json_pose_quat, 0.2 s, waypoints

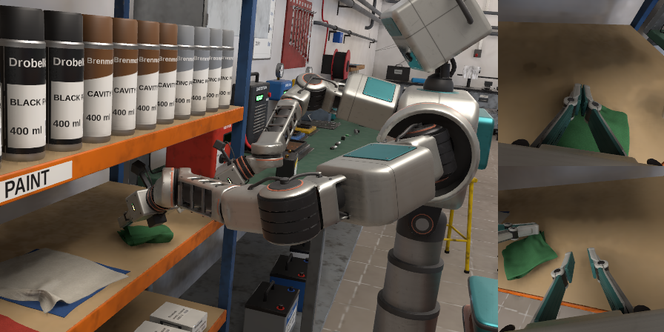R 643 138 973, 77 25 -59, 31 -95 0, 27. L 727 292 955, 71 -44 -55, -50 -86 5, 1. Camera 71 1442 1424, 28 -93 -23, -95 -31 9
{"right": {"position": [0.643, 0.138, 0.973], "rotation": [0.070, -0.880, -0.140, -0.449], "gripper": 0.027}, "left": {"position": [0.727, 0.292, 0.955], "rotation": [0.145, 0.854, -0.217, 0.450], "gripper": 0.001}}

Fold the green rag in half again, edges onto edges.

{"right": {"rotation": [0.072, -0.878, -0.146, -0.450]}, "left": {"position": [0.720, 0.298, 0.979], "rotation": [0.124, 0.832, -0.208, 0.499], "gripper": 0.000}}
